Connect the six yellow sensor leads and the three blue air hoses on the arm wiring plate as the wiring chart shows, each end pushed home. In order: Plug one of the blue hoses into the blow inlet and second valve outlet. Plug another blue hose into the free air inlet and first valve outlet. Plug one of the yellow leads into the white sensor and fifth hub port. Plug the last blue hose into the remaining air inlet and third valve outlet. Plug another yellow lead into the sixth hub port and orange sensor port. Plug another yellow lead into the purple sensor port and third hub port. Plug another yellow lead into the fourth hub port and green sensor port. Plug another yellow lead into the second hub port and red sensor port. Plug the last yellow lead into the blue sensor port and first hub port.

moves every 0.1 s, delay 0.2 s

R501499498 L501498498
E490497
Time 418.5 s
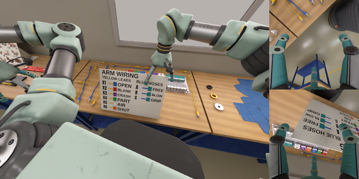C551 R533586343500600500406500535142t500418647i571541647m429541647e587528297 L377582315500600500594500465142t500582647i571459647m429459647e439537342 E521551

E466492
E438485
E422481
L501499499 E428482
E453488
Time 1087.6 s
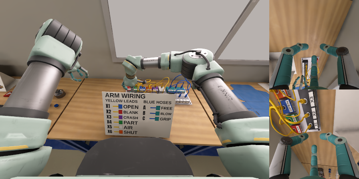C546 R494616365493598519433510426038t500473647i523514646m477514646e560541323 L406602380511597521444489582038t500527646i523487647m476487647e447523319 E500546

R501445498 L501475498
R501449498 L501476498
R501460498 L501480498
R501470499 L502485499
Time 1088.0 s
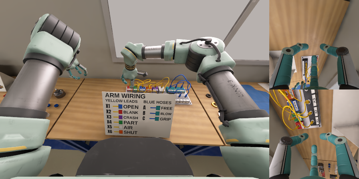C546 R494598365494598519433510426038t500473647i523514646m477514646e560531322 L406595380511597521444489582038t500527646i523487647m476487647e448519318 E500546

R501482499
R501490499 L501494499
hold
hold
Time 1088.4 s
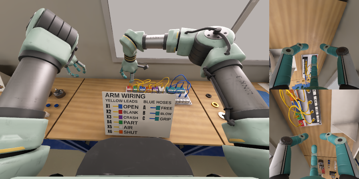C546 R494591365494598519433510426038t500473647i523514646m477514646e560526320 L406591380511597520444489582038t500527646i523487647m476487647e447518318 E500546

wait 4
R502499499 L502499498
hold
hold
R502499498 L502498499
hold
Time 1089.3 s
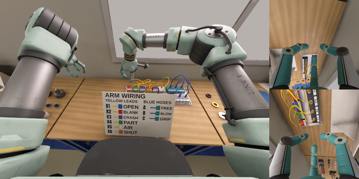C546 R494591365494598519433510426038t500473647i523514646m477514646e560526320 L406591380511597520444489582038t500527646i523487647m476487647e448518317 E500546

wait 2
R507499497 L499499496
R514498496 L496499493500499500500
R528497494 L491498488500498500500
R540497491 L487497483500496500500
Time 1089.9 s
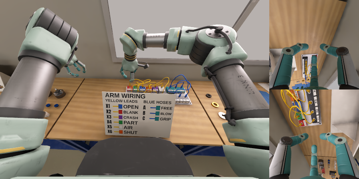C546 R495591365494598519433510426038t500473647i523514646m477514646e562526320 L406591380511597520444489582038t500527646i523487647m476487647e448518317 E500546

R554496489 L482497478500495500500
R564496487 L478498474500494500500
R570495486 L476498472500494501500
R572495485 L475498472500494501500
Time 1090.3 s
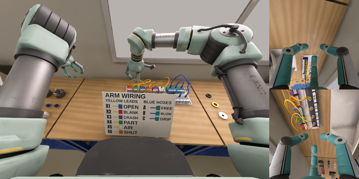C546 R507590363493598519433510426038t500473647i523514646m477514646e576525318 L402591375510597521440489580038t500527646i523487647m476487647e446515316 E500546

R572496485 L475498472500494500500
R572496485 L474499472500494500500
R572496485 L473499471500494500500
R572495485 L473499471500494500500
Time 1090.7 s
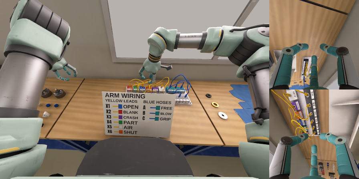C546 R528589359493598520433510426038t500473647i523514646m477514646e596524310 L393591367509597522435489576038t500527646i523487647m476487647e443512315 E500546

R572496485e551502464 L473499471500494500500e483494495
R572496485 L474498472500494500500e483494495
R571496485 L474498472500494500500e482494495
R571495485 L474498472500494500500
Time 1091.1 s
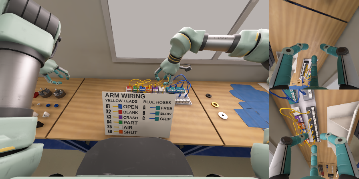C546 R554588354493598519433510426038t500473647i523514646m477514646e613525299 L384591358507597522430489571038t500527646i523487647m476487647e438510313 E500546

R571495486 L473499471500494500500
R570496486 L474499472500494500500
R565496487 L475499474500494500500
R558496488 L478499477500495500500
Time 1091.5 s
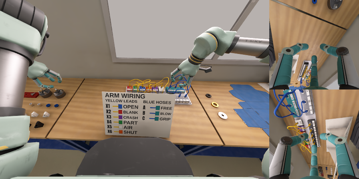C546 R573587351493598519433510426038t500473647i523514646m477514646e627527286 L377591351506597523426489567038t500527646i523487647m476487647e433508311 E500546

R545497490 L483499481500496500500
R532497492 L487499486500497500500
R519498495
hold
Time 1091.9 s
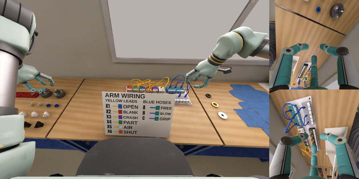C546 R591587348493598519433510426038t500473647i523514646m477514646e633530277 L370591344505597523423489562038t500527646i523487647m476487647e428507310 E500546

L498499498
hold
hold
hold
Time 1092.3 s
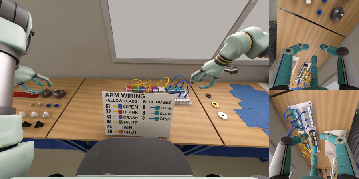C546 R594587347494598519433510426038t500473647i523514646m477514646e634531275 L369591343505597523422489562038t500527646i523487647m476487647e428507310 E500546

hold
hold
R498498499 L499500499
R497498499 L498500499
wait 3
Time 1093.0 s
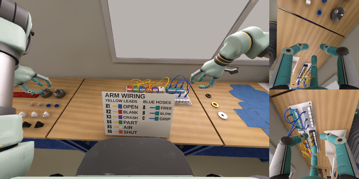C546 R594586347494598519433510426038t500473647i523514646m477514646e634530275 L368591343505597523422489562038t500527646i523487647m476487647e427507310 E500546

hold
hold
hold
hold
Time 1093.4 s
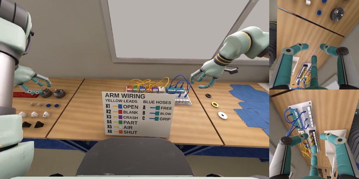C546 R593586347494598519433510426038t500473647i523514646m477514646e634531275 L368591343505597523422489562038t500527646i523487647m476487647e427507310 E500546

hold
hold
hold
hold
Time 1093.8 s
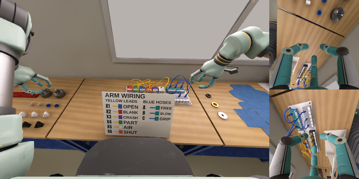C546 R593586347494598519433510426038t500473647i523514646m477514646e634530275 L368591343505597523422489562038t500527646i523487647m476487647e427507310 E500546

done
